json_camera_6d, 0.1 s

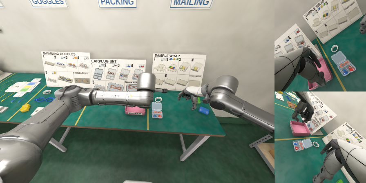R 291 72 636, 0 73 68, -53 -58 62, 52, tips 11 4 134, 16 98 135, 7 47 80, -11 43 71. L 55 63 650, -1 80 60, -2 60 -80, 6, tips 17 -35 123, 19 -67 124, 7 -47 80, -11 -44 71. Base. Head 3 43. Camera 627, 0 -73 -68
{"right": {"position": [0.291, 0.072, 0.636], "rotation": [-0.850, 0.363, -0.383, -0.527, -0.579, 0.622], "gripper": 0.052, "thumb": [0.011, 0.004, 0.134], "index": [0.016, 0.098, 0.135], "middle": [0.007, 0.047, 0.080], "ring": [-0.011, 0.043, 0.071]}, "left": {"position": [0.055, 0.063, 0.650], "rotation": [1.000, 0.021, -0.013, -0.023, 0.599, -0.800], "gripper": 0.006, "thumb": [0.017, -0.035, 0.123], "index": [0.019, -0.067, 0.124], "middle": [0.007, -0.047, 0.080], "ring": [-0.011, -0.044, 0.071]}, "base": [0.000, 0.000, 0.000], "head": [0.060, 0.750]}

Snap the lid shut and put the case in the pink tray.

{"right": {"position": [0.266, 0.069, 0.644], "rotation": [-0.757, 0.445, -0.478, -0.653, -0.517, 0.554], "gripper": 0.055, "thumb": [0.011, 0.003, 0.134], "index": [0.016, 0.100, 0.136], "middle": [0.006, 0.047, 0.079], "ring": [-0.011, 0.043, 0.071]}, "left": {"position": [0.003, 0.052, 0.656], "rotation": [1.000, 0.027, -0.015, -0.028, 0.610, -0.792], "gripper": 0.006, "thumb": [0.018, -0.035, 0.123], "index": [0.019, -0.067, 0.124], "middle": [0.007, -0.047, 0.079], "ring": [-0.011, -0.044, 0.070]}, "base": [0.000, 0.000, 0.000], "head": [0.060, 0.750]}
